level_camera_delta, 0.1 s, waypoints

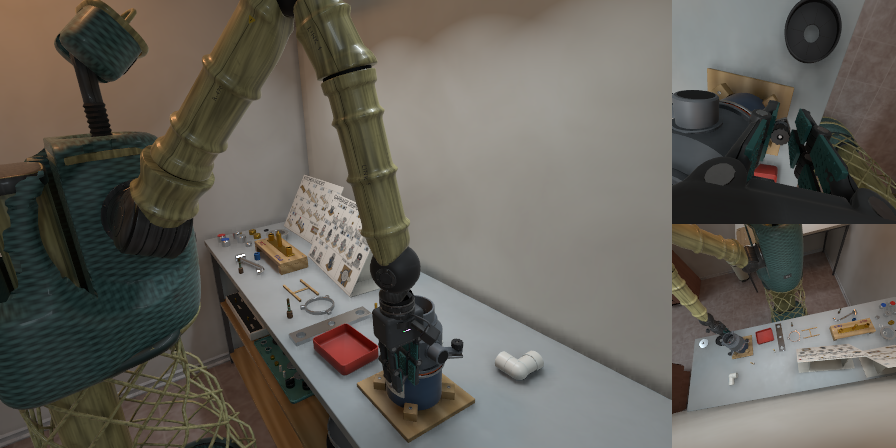R 89 522 618, 3 100 4, -90 4 -43, 25. Base. Camera 667, -2 32 95, 100 7 0

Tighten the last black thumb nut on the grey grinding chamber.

R488500500502575504485 B500500500
